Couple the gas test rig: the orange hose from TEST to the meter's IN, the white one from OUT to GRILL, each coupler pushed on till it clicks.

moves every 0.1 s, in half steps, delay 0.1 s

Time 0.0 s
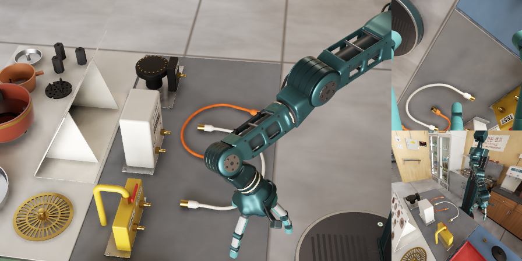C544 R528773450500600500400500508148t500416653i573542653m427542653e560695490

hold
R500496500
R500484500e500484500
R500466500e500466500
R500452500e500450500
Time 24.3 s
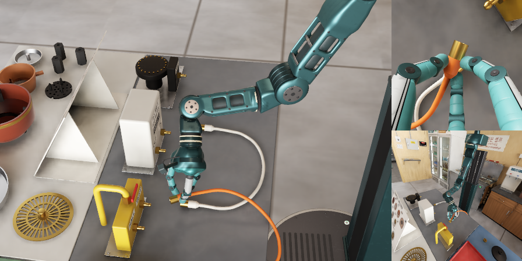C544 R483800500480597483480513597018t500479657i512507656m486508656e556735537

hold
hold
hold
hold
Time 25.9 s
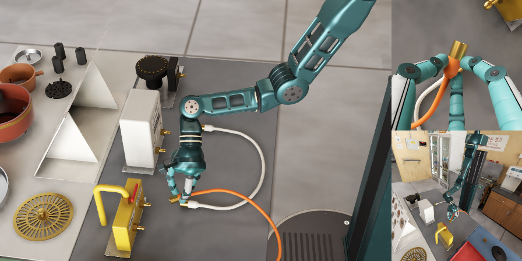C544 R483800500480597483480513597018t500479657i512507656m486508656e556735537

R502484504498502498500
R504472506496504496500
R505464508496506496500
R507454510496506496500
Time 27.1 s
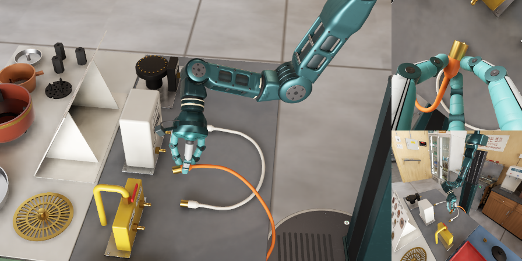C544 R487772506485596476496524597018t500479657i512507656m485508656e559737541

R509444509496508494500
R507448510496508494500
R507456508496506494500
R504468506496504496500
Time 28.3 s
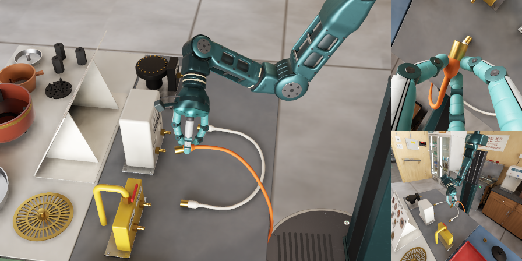C544 R489759508488595473504528596018t500479657i512507656m485509656e557736542

hold
hold
hold
hold
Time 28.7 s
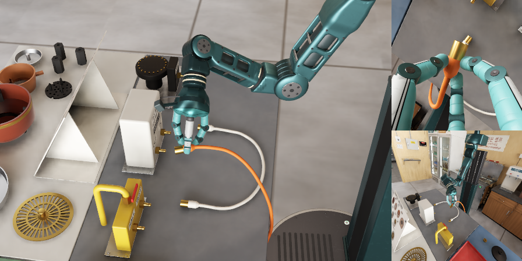C544 R489759508488595473504528596018t500479657i512507656m485509656e557736542

R500498502
R502494502
R502488504498502498500
R502486504
R502488504498502498500
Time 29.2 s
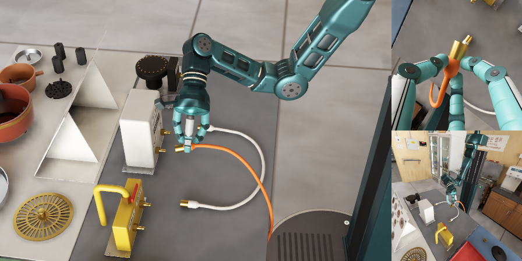C544 R490757508488595472505529596018t500479657i512507656m485509656e557736543

R502488502
R502488502498502498500
R502488504
R502488504498502498500
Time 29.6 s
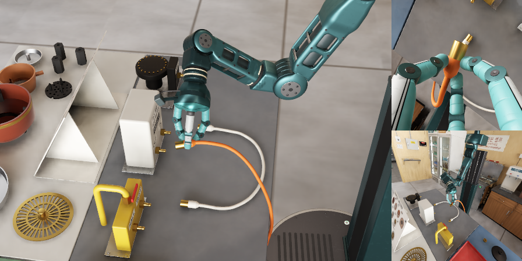C544 R490755509488595471506530595018t500479657i512507656m485509656e557736543

R502486504
R502486504496502498500
R502488504
R502490504498502496500
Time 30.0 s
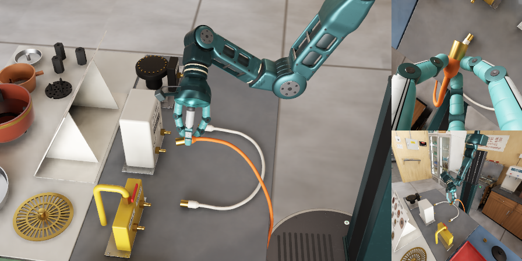C544 R491753509488595470507531595018t500479657i512507656m485509656e556736544

R502488502
R502488502498500498500
R502488504498500498500
R502488504498502498500
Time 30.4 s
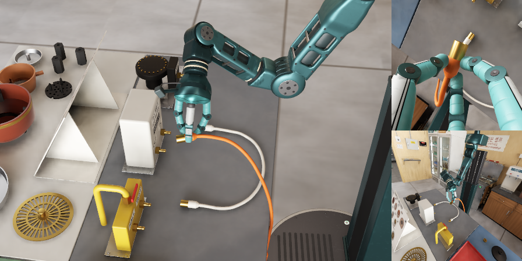C544 R491750510489594469508532594018t500479657i512507656m485509656e555735544

R502486504498502498500
R502486504498502498500
R502488504498502498500
R502488502498502498500
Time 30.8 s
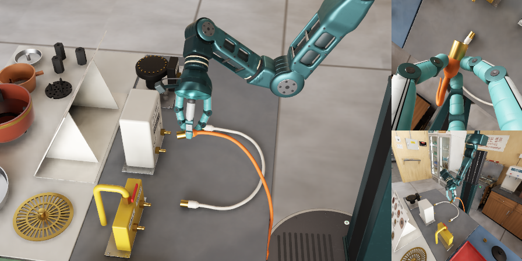C544 R492748511489594468510533594018t500479657i512507656m485509656e555735545

R502488502498502498500
R502486504498502498500
R502488504
R502488504498500498500
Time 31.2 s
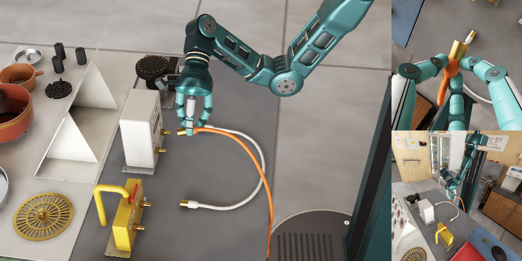C544 R492746511490594467511534593018t500479657i512507656m485509656e554735545

R502488504498502496500
R502488504
R502488502498502498500
R502488502
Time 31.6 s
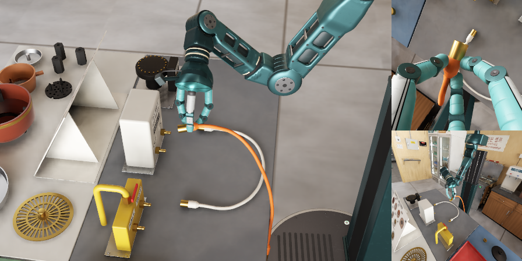C544 R492743512490594466513535593018t500479657i512507656m485509656e553734545

R502486502496502498500
R502486504
R502488504498502498500
R502488504498502498500
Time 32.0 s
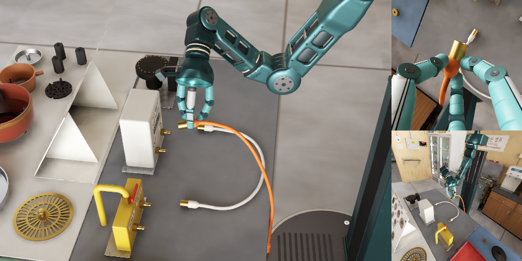C544 R493741512490593465514536592018t500479657i512507656m485509656e553734546

R502488504
R500486504498500498500
R502486502498502498500
R502488502498502496500
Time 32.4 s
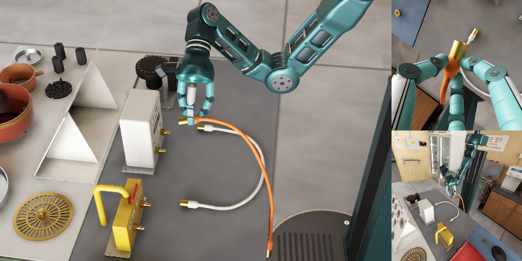C544 R493738513491593464515537592018t500479657i512507656m485509656e552733547

R502488504
R502488504498502498500
R502488504498502498500
R502488502498502498500
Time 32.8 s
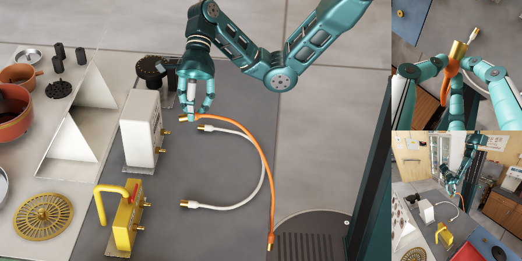C544 R494736513491592463517538591018t500479657i512507656m485509656e551733547

R502486502498502498500
R502488502
R502488504498500498500
R502488504496502498500
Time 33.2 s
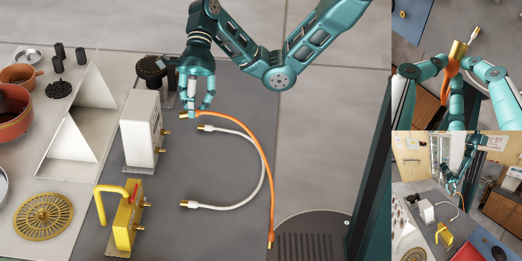C544 R494734514491592462517539590018t500479657i512507656m485509656e550732548

R500488504
R502488504498502498500
R502488504
R502488502498502496500
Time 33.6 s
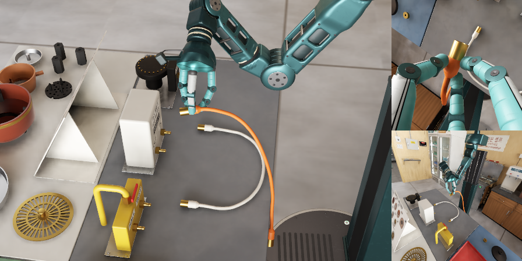C544 R494731515491592461519540590018t500479657i512507656m485509656e549732548

R502488502
R502488504498502498500
R502488504498502498500
R502488504
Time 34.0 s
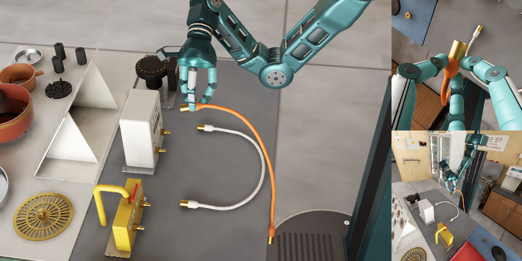C544 R495729515492591460521541589018t500479657i512507656m485509656e549731549

R502488504498500498500
R502488504498502498500
R502486502498502498500
R502486502498502498500
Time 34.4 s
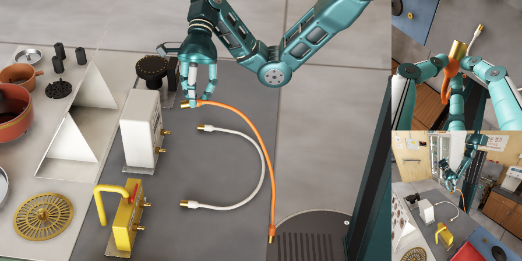C544 R495727516492591459522542588018t500479657i512507656m485509656e548730550

R502486504496502498500
R502488504
R502488504498502498500
R504488504
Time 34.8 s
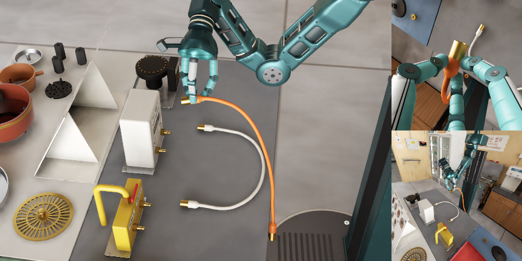C544 R496724516492590457523543587018t500479657i512507656m485509656e547730550

R504488504498502496500
R502488502
R502486502
R502486504498502498500
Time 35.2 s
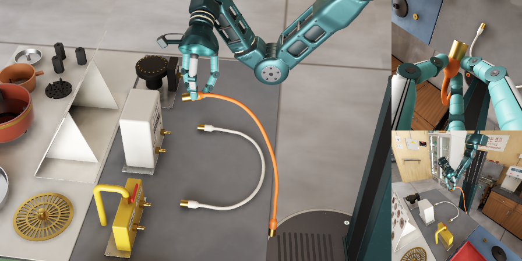C544 R496722517493590457524544587018t500479657i512507656m485509656e546729551

R502488504
R502488504496502498500
R502488504
R502488504498502498500
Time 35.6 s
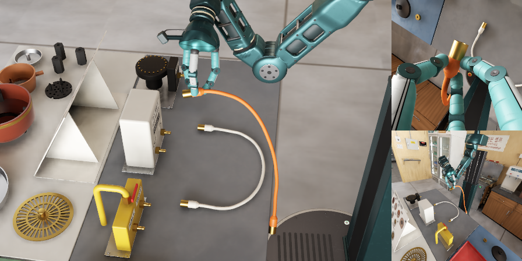C544 R497719518493589455526545586018t500479657i512507656m485509656e545728552

R502488504498502498500
R502488504
R500486502498502498500
R502486502
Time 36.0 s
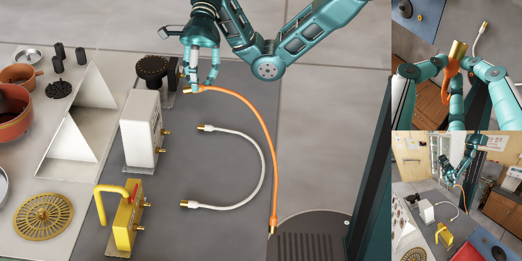C544 R497717518493589455527546585018t500479657i512507656m485509656e544727553

R502488504498502498500
R502488504
R502488504496502496500
R502488502
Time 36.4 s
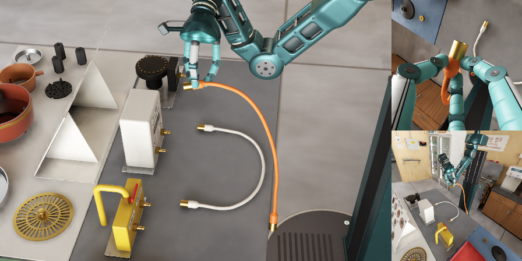C544 R497714519493588454528546584018t500479657i512507656m485509656e543726554

R502488504
R502486504498502498500
R502486504
R502488502
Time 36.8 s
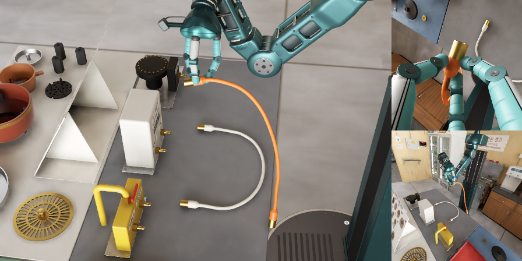C544 R498712519493588452530547583018t500479657i512507656m485509656e542725555

R502488502498500498500
R502488502498502498500
R500492502498502498500
hold
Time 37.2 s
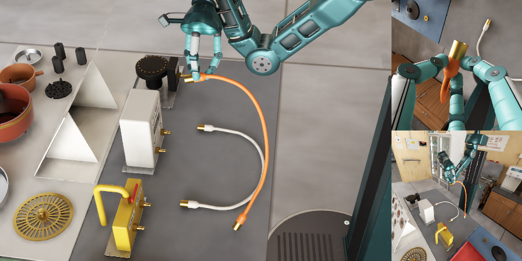C544 R498710520493587452531548582018t500479657i512507656m485509656e541724555

hold
hold
hold
hold
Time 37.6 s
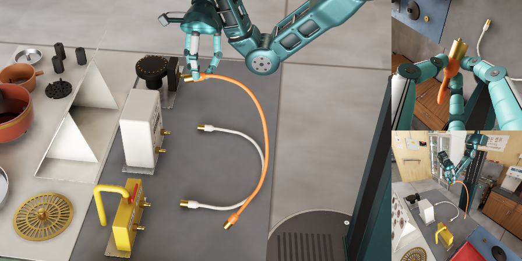C544 R498710520493587452531548582018t500479657i512507656m485509656e541724555

hold
hold
hold
hold
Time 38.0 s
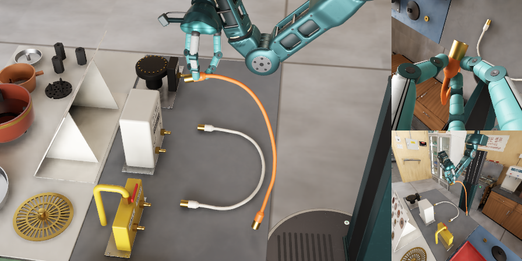C544 R498710520493587452531548582018t500479657i512507656m485509656e541724555

hold
hold
hold
hold
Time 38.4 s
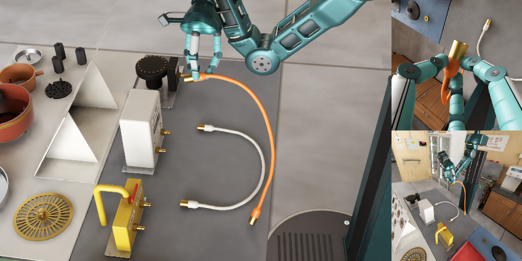C544 R498710520493587452531548582018t500479657i512507656m485509656e541724555

hold
hold
hold
hold
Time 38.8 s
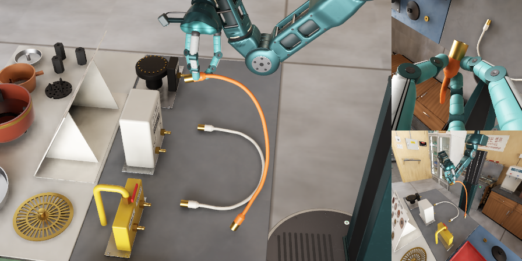C544 R498710520493587452531548582018t500479657i512507656m485509656e541724555

hold
hold
hold
hold
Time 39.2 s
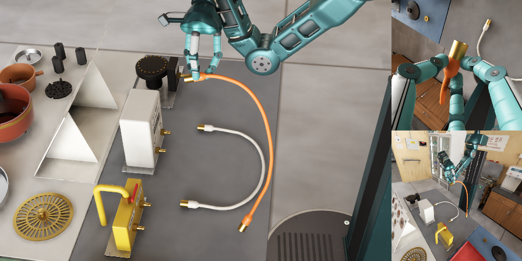C544 R498710520493587452531548582018t500479657i512507656m485509656e541724555

hold
hold
hold
hold
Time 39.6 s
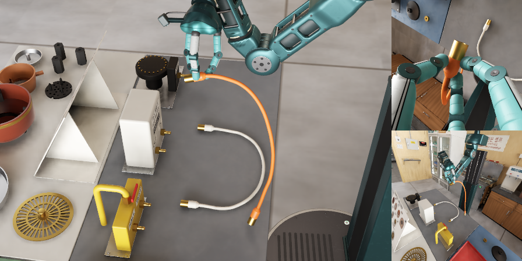C544 R498710520493587452531548582018t500479657i512507656m485509656e541724555

hold
hold
hold
hold
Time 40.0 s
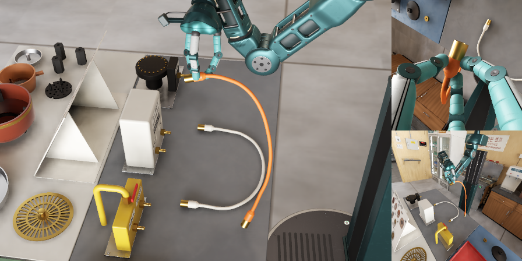C544 R498710520493587452531548582018t500479657i512507656m485509656e541724555

hold
hold
hold
hold
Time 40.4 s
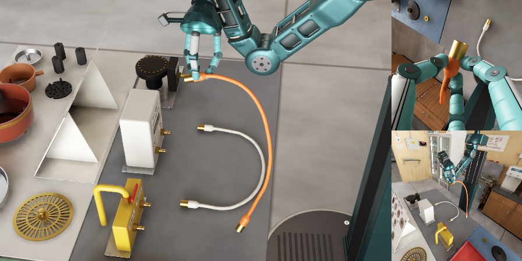C544 R498710520493587452531548582018t500479657i512507656m485509656e541724555

hold
hold
hold
hold
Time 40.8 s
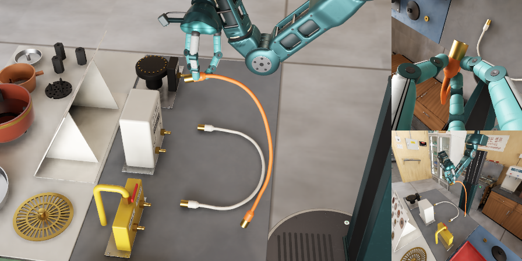C544 R498710520493587452531548582018t500479657i512507656m485509656e541724555

hold
hold
hold
hold
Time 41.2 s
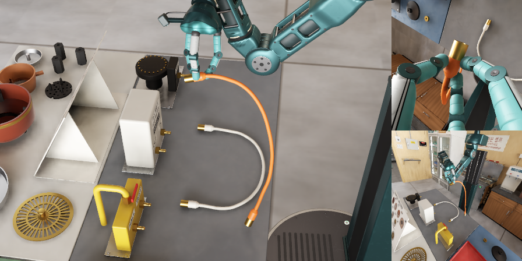C544 R498710520493587452531548582018t500479657i512507656m485509656e541724555

hold
hold
hold
hold
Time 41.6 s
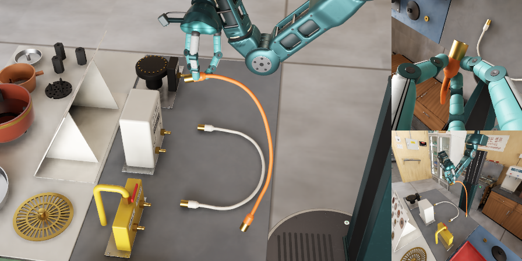C544 R498710520493587452531548582018t500479657i512507656m485509656e541724555

hold
hold
hold
hold
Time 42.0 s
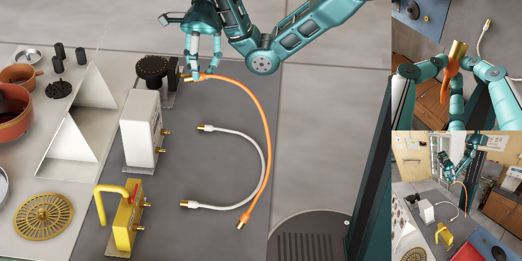C544 R498710520493587452531548582018t500479657i512507656m485509656e541724555

hold
hold
hold
hold
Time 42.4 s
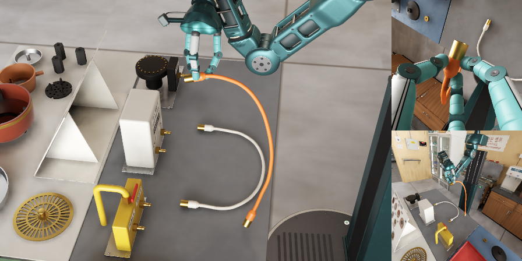C544 R498710520493587452531548582018t500479657i512507656m485509656e541724555

hold
hold
hold
hold
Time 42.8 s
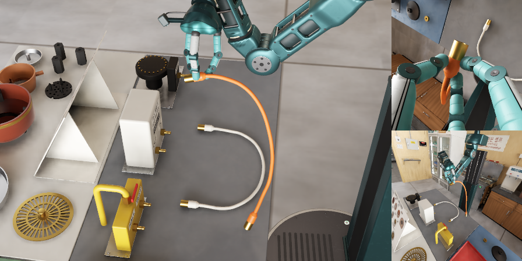C544 R498710520493587452531548582018t500479657i512507656m485509656e541724555

hold
hold
hold
hold
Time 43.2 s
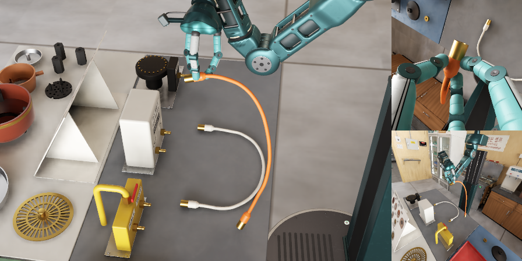C544 R498710520493587452531548582018t500479657i512507656m485509656e541724555

hold
hold
hold
hold
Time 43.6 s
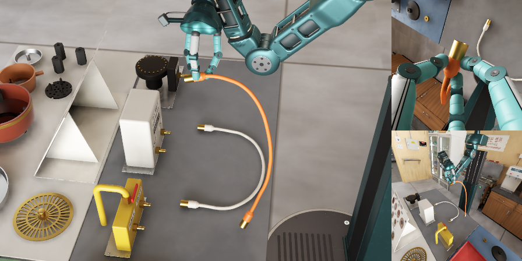C544 R498710520493587452531548582018t500479657i512507656m485509656e541724555

R494500500
R484502501
R476502502500500500500
R470504502502500500500
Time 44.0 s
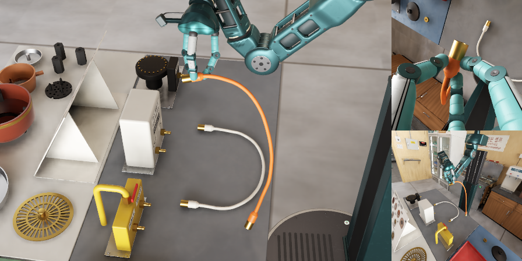C544 R495710520493587452531548582018t500479657i512507656m485509656e540723555

R464506503
R460510503502502500500
R458510505504502502500
R454512507
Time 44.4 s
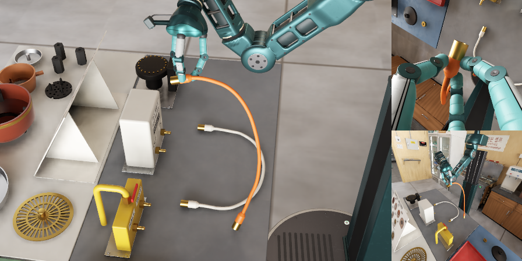C544 R487712521493589454531546583018t500479656i512507656m485509656e537721555

R454516507504500500500
R454520507504500500500
R463524509506502502500
R471528510506502502500
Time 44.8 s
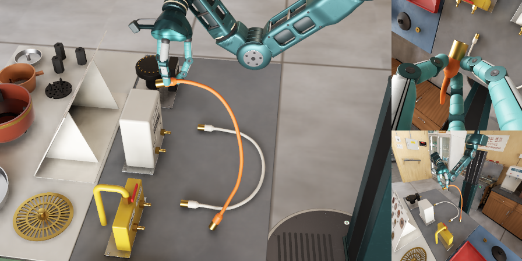C544 R478717522492590457531543585018t500479656i512507656m485509656e534718554

R485532511506502502500
R495536512506500504500
R503542520508500503500
R508548525508500503500
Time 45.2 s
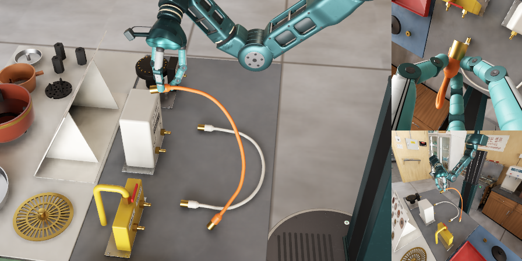C544 R476724525490592462531539587018t500479656i512507656m485509656e536721554

R508552531508500503500
R511558535508500503500
R513560539510500503500
R513560539510500503500
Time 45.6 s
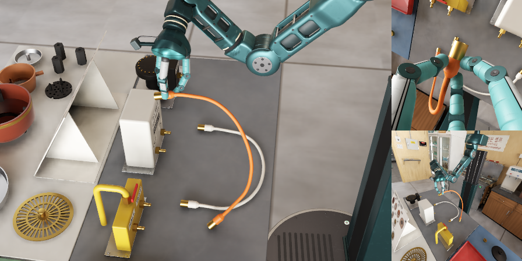C544 R478736533488594468530534589018t500479656i512507656m485509656e543726555

R513560537508498503500
R513560535508498503500
R514560533510500503500
R512558529510500503500
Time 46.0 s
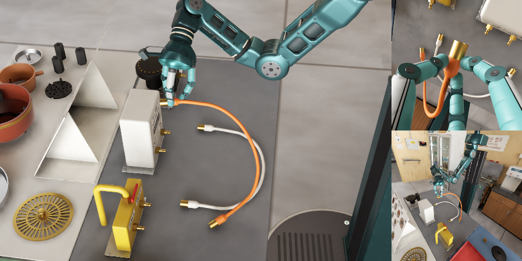C544 R481749540485596474528529592018t500479656i512507656m485509656e549731556

R514558525510500503500
R516558521508498501500
R520558521508498501500
R520558523510498503500
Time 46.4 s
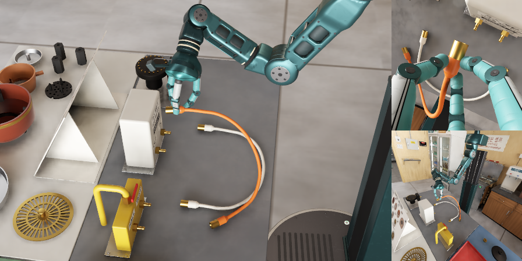C544 R484761545484597480526523594018t500479656i512507656m485509656e556734556

R522560522510500503500
R522560520510500501500
R521558518508498501500
R521558516510498503500
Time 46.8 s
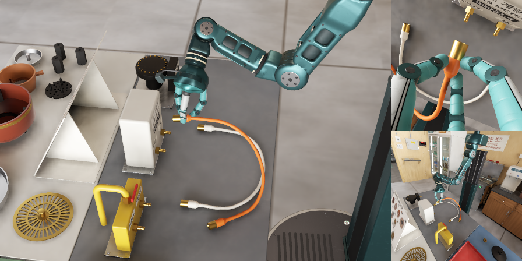C544 R488773550482598487525517595018t500479656i512507656m485509656e563738554

R519560515510498503500
R517560513510498501500
R513562511508500501500
R513562509506500502500
